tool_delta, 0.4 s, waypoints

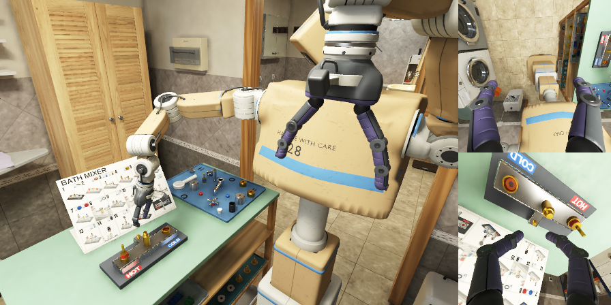R -319 612 761, -21 98 3, -18 -1 -98, 37, tips 0 -27 146, 0 27 147. L 146 165 335, -1 100 -1, -77 0 63, 126, tips 0 75 146, 0 -74 147. Base. Camera 759, 0 40 91, 100 -1 0

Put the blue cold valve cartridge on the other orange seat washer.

R523353495510501546501t500500500i500500500 L500500500 B500500500
